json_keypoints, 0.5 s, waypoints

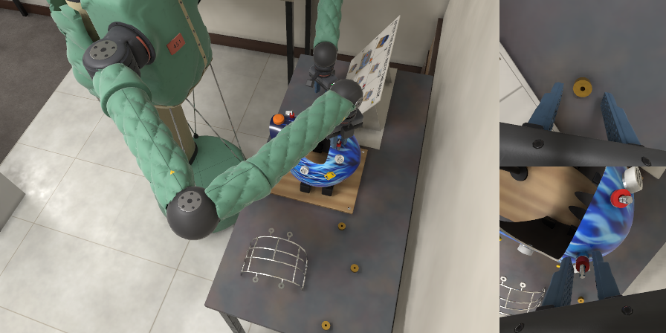R 719 -91 986, 0 0 -100, 69 73 -1, 25. L 548 260 761, 0 0 -100, -87 50 0, 48. Base. Camera 880 -822 2044, -30 44 -85, 90 43 -10
{"right": {"points": [719.2, -90.9, 1105.9, 703.4, -107.5, 986.1, 734.1, -75.1, 985.8]}, "left": {"points": [548.3, 260.4, 880.9, 518.8, 277.3, 760.9, 577.6, 243.3, 760.9]}, "base": [0.0, 0.0, 0.000]}

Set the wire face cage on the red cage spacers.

{"right": {"points": [716.4, -97.5, 1141.7, 697.6, -118.5, 1021.7, 736.4, -77.3, 1021.7]}, "left": {"points": [548.5, 260.5, 881.3, 519.1, 277.4, 761.3, 577.9, 243.3, 761.3]}}
